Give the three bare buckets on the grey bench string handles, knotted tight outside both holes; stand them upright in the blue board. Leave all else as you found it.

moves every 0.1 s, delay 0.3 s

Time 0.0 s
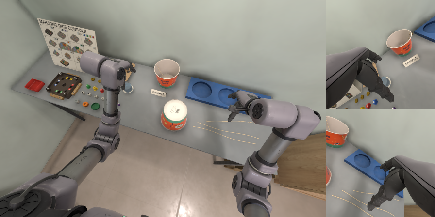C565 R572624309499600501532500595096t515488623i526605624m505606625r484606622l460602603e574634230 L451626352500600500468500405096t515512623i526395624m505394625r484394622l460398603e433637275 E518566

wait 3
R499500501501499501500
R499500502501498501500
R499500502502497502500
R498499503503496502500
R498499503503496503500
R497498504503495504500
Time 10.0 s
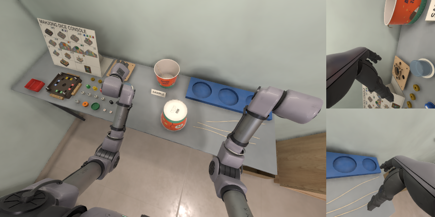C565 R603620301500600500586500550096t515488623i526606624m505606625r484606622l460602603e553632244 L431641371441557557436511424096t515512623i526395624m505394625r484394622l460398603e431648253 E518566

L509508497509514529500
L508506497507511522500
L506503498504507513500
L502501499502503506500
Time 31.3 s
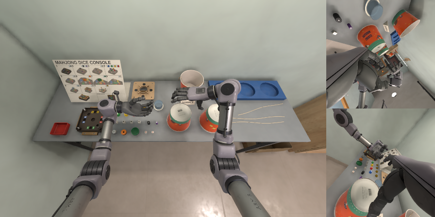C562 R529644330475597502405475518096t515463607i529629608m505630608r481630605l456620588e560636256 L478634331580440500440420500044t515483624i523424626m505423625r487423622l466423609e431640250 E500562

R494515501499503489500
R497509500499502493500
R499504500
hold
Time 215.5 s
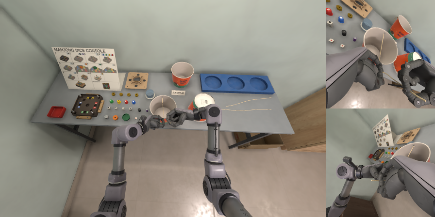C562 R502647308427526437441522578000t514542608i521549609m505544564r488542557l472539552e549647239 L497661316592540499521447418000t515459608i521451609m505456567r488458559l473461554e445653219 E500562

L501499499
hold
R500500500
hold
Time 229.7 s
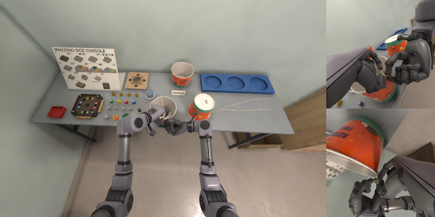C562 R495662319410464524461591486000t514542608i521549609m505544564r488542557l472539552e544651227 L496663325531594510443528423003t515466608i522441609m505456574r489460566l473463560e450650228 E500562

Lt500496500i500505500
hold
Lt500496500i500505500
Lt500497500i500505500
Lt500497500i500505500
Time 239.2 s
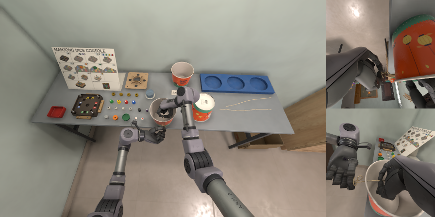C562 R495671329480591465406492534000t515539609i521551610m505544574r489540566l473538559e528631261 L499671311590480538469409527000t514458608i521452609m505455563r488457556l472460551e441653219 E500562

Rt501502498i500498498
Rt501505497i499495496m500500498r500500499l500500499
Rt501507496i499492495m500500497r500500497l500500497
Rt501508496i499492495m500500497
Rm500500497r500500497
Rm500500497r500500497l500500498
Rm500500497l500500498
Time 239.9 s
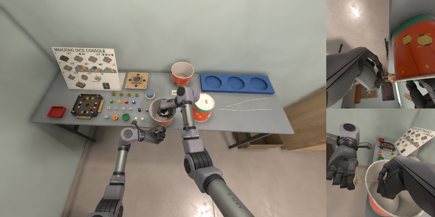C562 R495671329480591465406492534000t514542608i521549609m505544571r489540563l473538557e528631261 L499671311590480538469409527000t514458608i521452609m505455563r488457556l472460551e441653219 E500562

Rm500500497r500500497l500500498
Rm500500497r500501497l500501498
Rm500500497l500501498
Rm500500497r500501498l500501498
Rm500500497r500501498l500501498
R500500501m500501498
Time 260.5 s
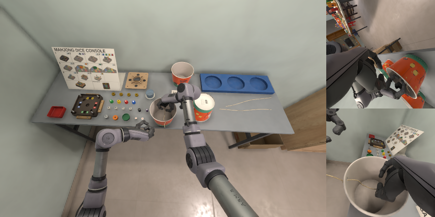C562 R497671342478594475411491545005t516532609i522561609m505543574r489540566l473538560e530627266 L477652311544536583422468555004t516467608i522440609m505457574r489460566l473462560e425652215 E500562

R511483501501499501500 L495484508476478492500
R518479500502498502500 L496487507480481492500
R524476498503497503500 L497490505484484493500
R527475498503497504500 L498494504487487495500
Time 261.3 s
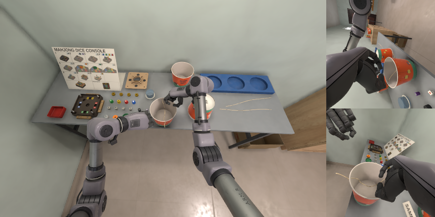C562 R510654342474594480410484540005t516532609i522561609m505543574r489540566l473538560e540629267 L472642316512575565401507511004t516467608i522440609m505457574r489460566l473462560e424650228 E500562

R519483499502497503500 L499496503493492497500
R512489500 L499498502495495498500
R506495499 L499499501
hold
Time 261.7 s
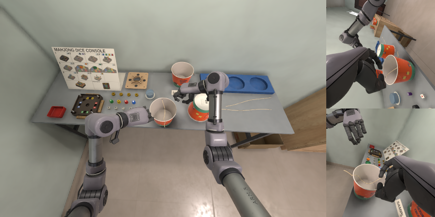C562 R520644341471594484409478535005t516532609i522561609m505543574r489540566l473538560e550628267 L471640318508582556401513494004t516467608i522440609m505457574r489460566l473462560e425649232 E500562

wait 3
Lt500503504i500496506m500500504r500501501
Lt499515513i501482515m500497520r500502513l500502505
Lt499530516i503465516m500476542r500489539l500499526
Lt500539510i503464509m500445545r497453554l496475546
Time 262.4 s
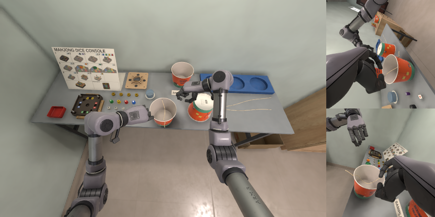C562 R522643341470594483409477534005t516532609i522561609m505543574r489540566l473538560e551628268 L471640318508584554401514492004t516468609i522439610m505457574r489460566l473462560e425649233 E500562

Lt501529503i503473500m500447530r495436541l489445541
Lm500463509r496451518l488441519
Lt500507498m500482500r497472500
Lt500503499r499489498l496483494
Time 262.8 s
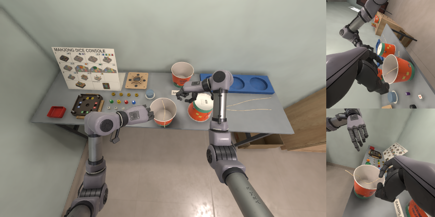C562 R522643341470594483409477534005t516532609i522561609m505543574r489540566l473538560e551628268 L471640318508584554401514492074t515501625i525402626m505423622r488437616l472453598e425649233 E500562

Ll498492496
Rt500498503i500505503m500501502 Lm500498500
Rt499482512i502524508m500506514r500500509l500499503 Lr500499500l500498499
Rt498457514i504546506m500534537r499514533l500502520
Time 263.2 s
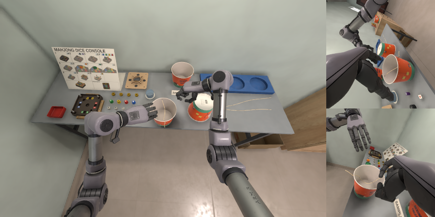C562 R522643341470594483409477534005t516532609i522561609m505543574r489540566l473538560e551628268 L471640318508584554401514492096t515512623i526396625m505395625r484395622l461402605e425649233 E500562

Rt500440500i506559495m500569535r496557547l494530543
Rt501449488m500582515r493585529l485574531
Rt502470483i503527488l482585500
Ri501511493r496539490
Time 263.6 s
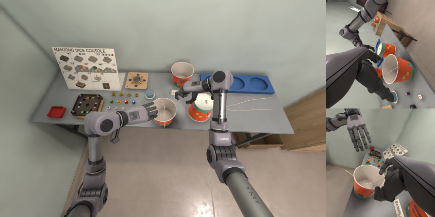C562 R522643341470594483409477534057t514504624i525594618m505559602r489544588l473537572e551628268 L471640318508584554401514492096t515513623i526396625m505394625r484394622l460398603e425649233 E500562

Rt500496495m500508495r499515493l495522481
Ri500502498m500503498r499510494l499505493
hold
Rl500501499
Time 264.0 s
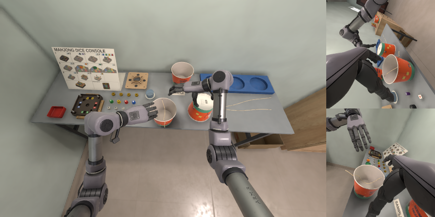C562 R522643341470594483409477534096t516464608i529630606m505630607r482623608l456620588e551628268 L471640318508584554401514492096t515512623i526396625m505394625r484394622l460398603e425649233 E500562

hold
hold
R501500500500501499500 L501500500499498500500t500494501i500501500m500501500r500501500
R504499501500503498500 L502501501497497499500t500490501i500505500m500505500r500505500l501503502
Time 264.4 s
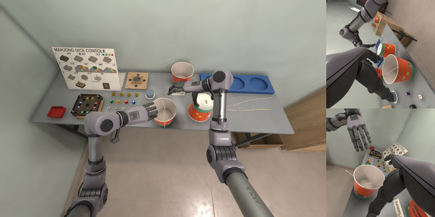C562 R522643341470594483409477534096t515463607i529632604m505633605r481633602l455625581e551628268 L471640318508584554401514492096t515512623i526396625m505394625r484394622l460398603e425649233 E500562

R507498501499505497500 L504502503494495498500t500488501i499507500m500508500r501508500l501505503
R510497501498507496500 L505503505492494497500t500489500i499509499m500510500r501510500l502507504
R512497501498508495500 L506503505491493497500t500489500i499509499m500511500r501510500l502507503
R513497501498509494500 L506503505490492497500t500489500i499510500m500511500r501511500l502508503
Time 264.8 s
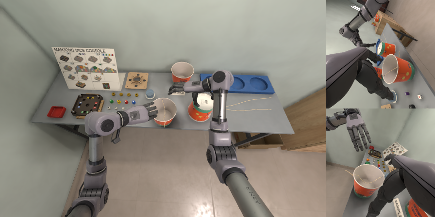C562 R523643341471594484410479537096t515463607i529632604m505633605r481633602l455625581e552629267 L472640318507585552402515489092t515505624i525400626m505397625r484397622l461400604e426649234 E500562

R513497501498509494500 L506503505489491496500t500489500i499510500m500511500r501511500l502508502
R512497501498509495500 L505503505490491496500t500489500i499511500m500511500r501511500l502508502
R512497501498509495500 L505504505490491497500t500494500i499511500m500511500r501511500l502509501
R513497501498509494500 L506504505490492497500i499505500m500511500r501511500l502509500
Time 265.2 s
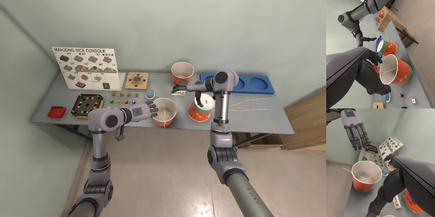C562 R527642342476596484413486547096t515463607i529632604m505633605r481633602l455625581e552629267 L474642319506591542404516477069t515493624i524411625m505408625r485408622l462408608e430648237 E500562

R513497502498509494500 L506503505490492496500t499498500i500505500m500505500r500505500l502510500
R512497502498508494500 L506503506490492496500t499498500i500504500m500505500r500504500l501503500
R512496501498508494500 L505504506490491497500t500497500r500502500l501503500
R513496501498509494500 L506504505490492497500t500501500i500499500m500500501
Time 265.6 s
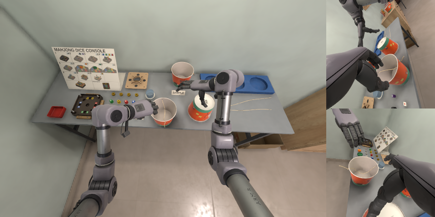C562 R533640342481597484419494559096t515463607i529632604m505633605r481633602l455625581e553630266 L476644321506596528409517463047t516484624i523423625m505422625r486422622l465419610e434647240 E500562

R516495500498512494500 L505506504491493497500t500496500i500502500m500501500
R519492499499515494500 L504508504493494497500t500499500i500501500
R524488498499520493500 L503512503496496498500t500498500i500501500
R529485496500524492500 L503514502t501493499i500503500m500502499
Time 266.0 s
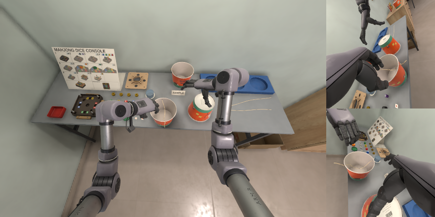C562 R540639342488598483429504571096t515463607i529632604m505633605r481633602l455625581e553630266 L479646323509599512416514448042t515482624i523426625m505426626r487426622l466425609e437646244 E500562

R532483495500527491500 L502516501t500499500i500499500m500499500
R532482494500529491500 L502516501500500500500i500499500m500499500
R532481493501529493500 L501513501
R530480490502528494500 L501509501
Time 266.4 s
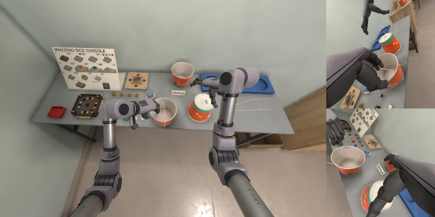C562 R551633341493599485455510589096t515463607i529632604m505633605r481633602l455625581e554631265 L480651324511599507419513443035t515478624i523428625m505427625r487426622l466425609e438646242 E500562

R530478487504530495500 L501505500
R528477486506530496500
R527478485506529497500
R524480487505526497500
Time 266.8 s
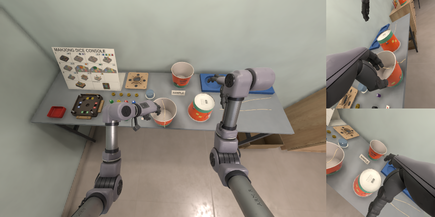C562 R564625338497599489498511599096t515463607i529632604m505633605r481633602l455625581e555631264 L481656324511599507419513443038t515479624i523427625m505426625r487426622l466425609e439647241 E500562

R518485490503519497500
R511491494502512498500
R505496497501505499500
hold
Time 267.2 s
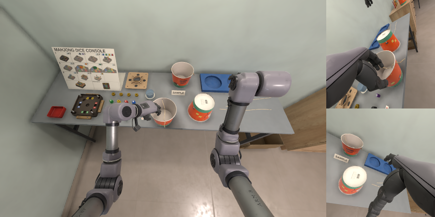C562 R574617333498600498534502594096t515463607i529632604m505633605r481633602l455625581e555632264 L481656324511599507419513443038t515479624i523427625m505426625r487426622l466425609e439647241 E500562

hold
hold
L500506501
L501513501
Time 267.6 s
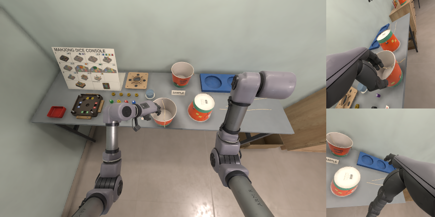C562 R577614331500600500544500590096t515463607i529632604m505633605r481633602l455625581e555631264 L481656324511599507419513443038t515479624i523427625m505426625r487426622l466425609e439647241 E500562

L502520501
L502524502
L502523502
L502518501
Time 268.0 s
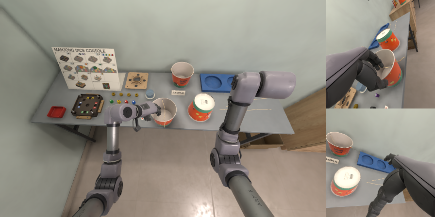C562 R577614331500600500544500590096t515463607i529632604m505633605r481633602l455625581e555631264 L481661325511599507419513443038t515479624i523427625m505426625r487426622l466425609e439648239 E500562

L501512501
L501508501
hold
L500501500
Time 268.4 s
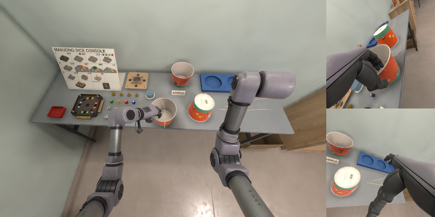C562 R577614331500600500544500590096t515463607i529632604m505633605r481633602l455625581e555631264 L482669325511599507419513443038t515479624i523427625m505426625r487426622l466425609e440648237 E500562

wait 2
Lt500499500i500501500m500501500r500502500l500502500
Lt500496500i500504500m500505500r500505500l501505500
hold
Lt500496500i500504500m500505500r500505500l501505500
Lt500497500i500504500m500505500r500505500l501505500
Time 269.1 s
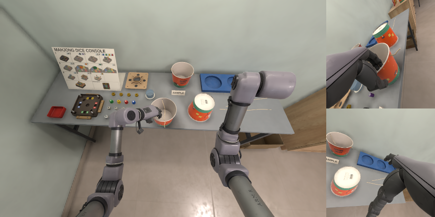C562 R577614331500600500544500590096t515463607i529632604m505633605r481633602l455625581e555631264 L482670326511599507419513443037t515479624i523427625m505427625r487427622l466426609e440648237 E500562

Lt500497500i500504500m500505500r500505500l501505500
Lt500497500i500504500m500505500r500505500l501505500
Lt500496500i500504500m500505500r500505500l501505500
Lt500496500i500504500m500505500r500505500l501505500
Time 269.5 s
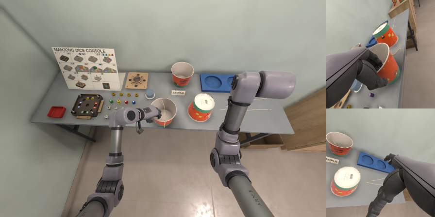C562 R577614331500600500544500590096t515463607i529632604m505633605r481633602l455625581e555631264 L482670326511599507419513443026t515474624i522432625m505433625r487434622l468433609e440649237 E500562

Lt500496500i500504500m500505500r500505500l501505500
Lt500496500i500504500m500505500r500505500l501505500
Lt500496500i500504500m500505500r500505500l501505500
Lt500496500i500504500m500505500r500505500l501505500
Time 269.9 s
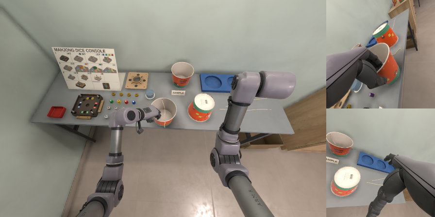C562 R577614331500600500544500590096t515463607i529632604m505633605r481633602l455625581e555631264 L482670326511599507419513443017t515470624i522437625m505440625r488440622l469439609e440648237 E500562

Lt500496500i500505500m500505500r500505500l501505500
Lt500496500i500505500m500505500r500504500
Lt500496500i500505500
Lt500496500i500505500
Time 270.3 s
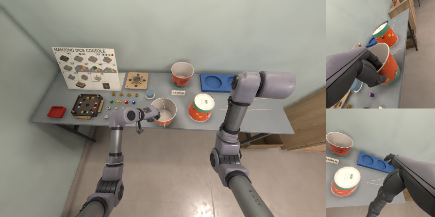C562 R577614331500600500544500590096t515463607i529632604m505633605r481633602l455625581e555631264 L482670326511599507419513443007t515465624i521442625m505446625r489446622l470445610e440648237 E500562

Lt500495500
Lt500497499i500502499r500503500l501503500
Lt500495498i500503498m500502499r500504500l501504500
hold
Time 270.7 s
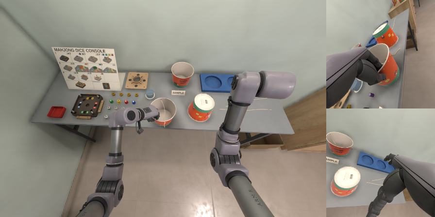C562 R577614331500600500544500590096t515463607i529632604m505633605r481633602l455625581e555631264 L482670326511599507419513443000t515462625i521446626m505450625r489449622l471447610e440648237 E500562

Lt500493498i500505499m500503499
hold
hold
hold
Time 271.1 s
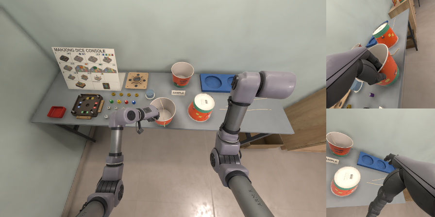C562 R577614331500600500544500590096t515463607i529632604m505633605r481633602l455625581e555631264 L482670326511599507419513443000t515461624i521446625m505451625r489452622l471450610e440648237 E500562

hold
L500499500
L500496500
L500490500
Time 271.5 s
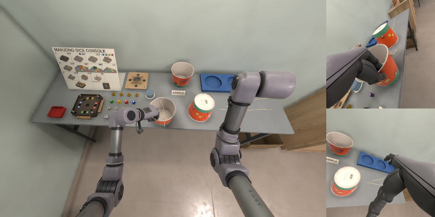C562 R577614331500600500544500590096t515463607i529632604m505633605r481633602l455625581e555631264 L482670326511599507419513443000t515461625i521447626m505451625r489452622l471451610e440648237 E500562

L500484500
L500475500
L500468500t501493498m500501500l499500500
L500464501i500505498l499501500
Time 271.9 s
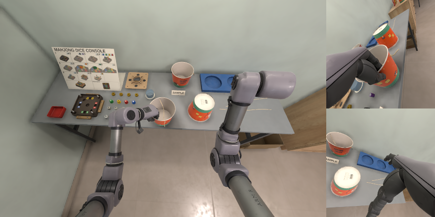C562 R577614331500600500544500590096t515463607i529632604m505633605r481633602l455625581e555631264 L482668325511599507419513443000t515462625i521447626m505451625r489453622l471451610e440648237 E500562

L500465501l499501500
L500474500l499501499
L500482500t500493498l499501499
L500493500l499501500
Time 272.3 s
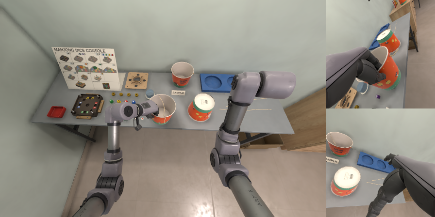C562 R577614331500600500544500590096t515463607i529632604m505633605r481633602l455625581e555631264 L482655325511599508419513443000t516461625i521447626m505451625r489453622l471450610e440646242 E500562

Ll498500500
Ll498501500
Ll499502499
Ll498501500
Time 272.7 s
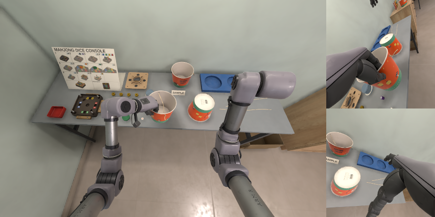C562 R577614331500600500544500590096t515463607i529632604m505633605r481633602l455625581e555631264 L482647326511599507419513443000t516461625i521447626m505451625r489453622l471450610e440645246 E500562

Ll498501500
Ll498500500
Ll498501500
Ll498502500
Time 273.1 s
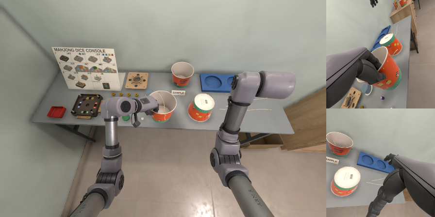C562 R577614331500600500544500590096t515463607i529632604m505633605r481633602l455625581e555631264 L482647326511599507419513443000t516461625i521447626m505451625r489453622l471450610e440645246 E500562

Ll498501500
Ll498502499
Ll498502499
Ll498501500
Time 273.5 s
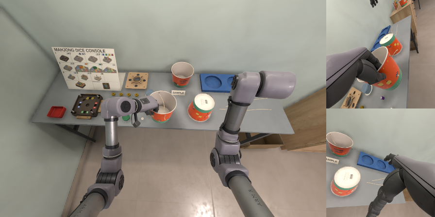C562 R577614331500600500544500590096t515463607i529632604m505633605r481633602l455625581e555631264 L482647326511599507419513443000t516461625i521447626m505451625r489453622l471449610e440645246 E500562

Ll498500500
Ll498500500
Ll498501500
Ll498501500
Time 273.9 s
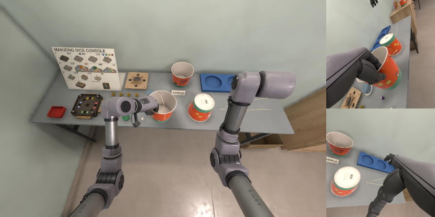C562 R577614331500600500544500590096t515463607i529632604m505633605r481633602l455625581e555631264 L482647326511599507419513443000t516461625i521447626m505451625r489453622l471450610e440645246 E500562

Ll498501500
Ll498502499
Ll498501500
Ll497501500
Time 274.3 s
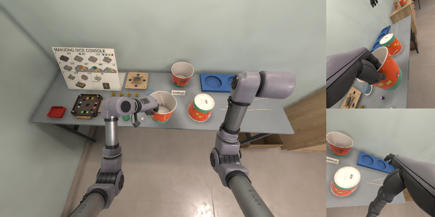C562 R577614331500600500544500590096t515463607i529632604m505633605r481633602l455625581e555631264 L482647326511599507419513443000t516461625i521447626m505451625r489453622l471449610e440645246 E500562

Ll497500500
Ll497502500
Ll497501500
Ll497501500
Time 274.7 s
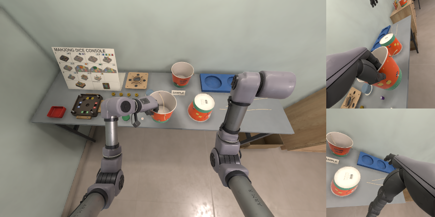C562 R577614331500600500544500590096t515463607i529632604m505633605r481633602l455625581e555631264 L482647326511599507419513443000t516461625i521447626m505451625r489453622l471449610e440645246 E500562

Ll497502499
L500498500l497502499
L500494502501498500500l497501500
L499487506502496500500l497499500
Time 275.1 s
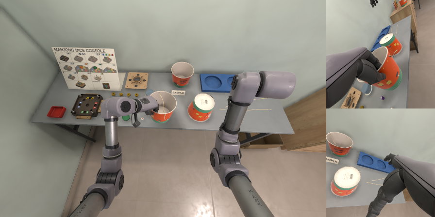C562 R577614331500600500544500590096t515463607i529632604m505633605r481633602l455625581e555631264 L482647326511599507419513443000t516461625i521447626m505451625r489452622l471449610e440645246 E500562

L497477510503493499500l497500500
L496470513503490498500l497501500
L494468516504489499500l497500500
L494470519504489499500l497500500
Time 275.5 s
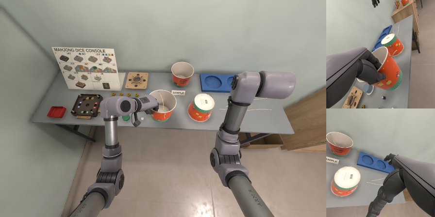C562 R577614331500600500544500590096t515463607i529632604m505633605r481633602l455625581e555631264 L482643327510599510421514440000t516461625i521447626m505451625r489452622l471449609e440643248 E500562

L493475524504490499500l497501500
L491481529504490499500l497501500
L489486533504490499500l497501500
L489488533503491499500l497501500
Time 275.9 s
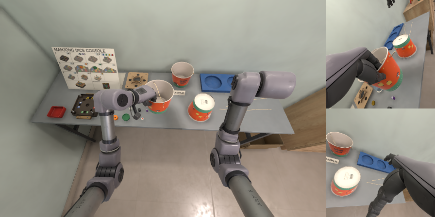C562 R577614331500600500544500590096t515463607i529632604m505633605r481633602l455625581e555631264 L480632334510598516430518431000t516461625i521447626m505451626r489452622l471448609e440640253 E500562

L490489533503492499500l497501500
L491490529503493499500l497501500
L493494520503495499500l497501500
R500500500 L496496512502497500500l497501500
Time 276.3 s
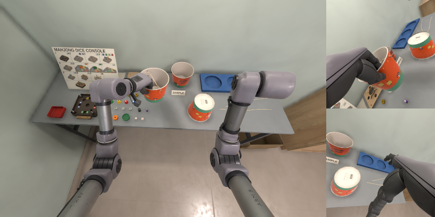C562 R577614331500600500544500590096t515463607i529632604m505633605r481633602l455625581e555631264 L476625347509597522441523422000t516461625i521447626m505451626r489452622l471448610e438635261 E500562

L499498505501498500500l497501500
L500499501l497501500
Lm500502499l498502500
Ll498502500
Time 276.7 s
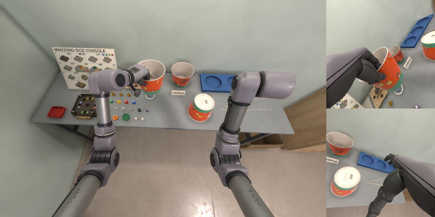C562 R577614331500600500544500590096t515463607i529632604m505633605r481633602l455625581e555631264 L473621357509596525448526419000t516461625i521447626m505451626r489452622l471447610e437631266 E500562

Ll498502499
Lt499494498l498502499
Ll497501500 B500499500
Ll497499500 B501496500
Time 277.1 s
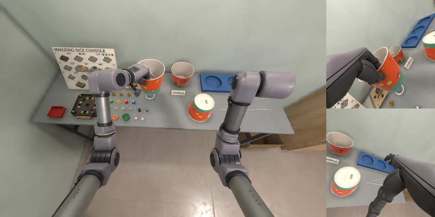C562 R577614331500600500544500590096t515463607i529632604m505633605r481633602l455625581e555631264 L473622357509596526448526419000t516461625i521447626m505451625r489452622l471448610e437631266 E500562

Lt500493498l497500500 B502490500
Ll497501500 B503484499
Ll497500500 B504478499
Ll497500500 B506472499
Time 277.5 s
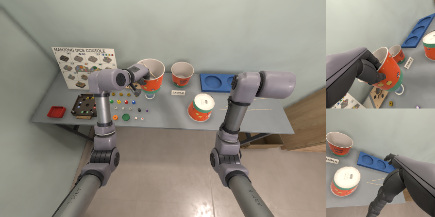C562 R578614331500600500544500590096t515463607i529632604m505633605r481633602l455625581e557631265 L473622357509596526448526419000t515462625i521447626m505452625r489452622l471448609e438631266 E500562

Ll498501500 B507467499
B508462499
B508458499
B510452498
